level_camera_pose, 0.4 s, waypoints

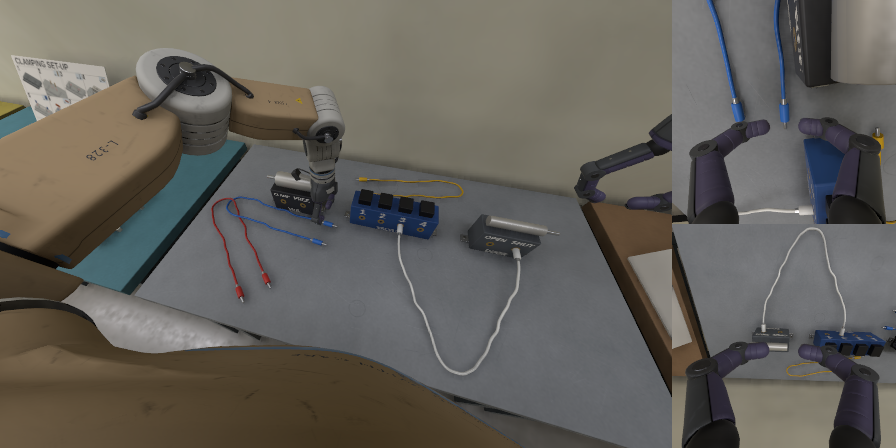R 378 237 203, 0 100 1, -97 0 25, 30, tips 0 -24 130, 0 23 130. L -33 514 405, 0 100 0, 37 0 93, 30, tips 0 23 130, 0 -23 131. Base. Head 14 54. Camera 567, 0 81 58, 100 0 0
R595559301500600501403500525030t500500500i500500500 L492629351500600500537500593030t500500500i500500500 B500500500 E500500

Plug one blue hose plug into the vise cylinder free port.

R594559301t500499500 L493642350500600500537500593029t500501500
